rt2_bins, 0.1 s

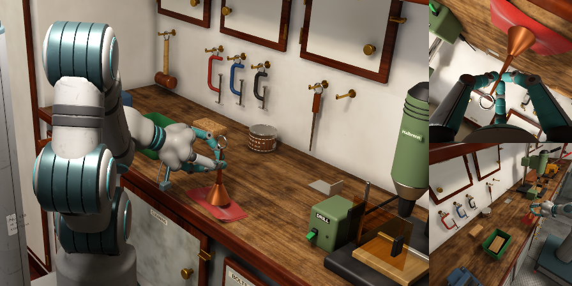R 179 -447 126, -25 -85 -47, 96 -26 -5, 8, tips 0 -15 179, 11 7 177, -12 7 177. Camera -757 428 758, 67 -62 -41, -66 -75 5

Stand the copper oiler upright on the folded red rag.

0 128 128 125 129 128 130 255 128 128 128 128 128 128 128 128 128
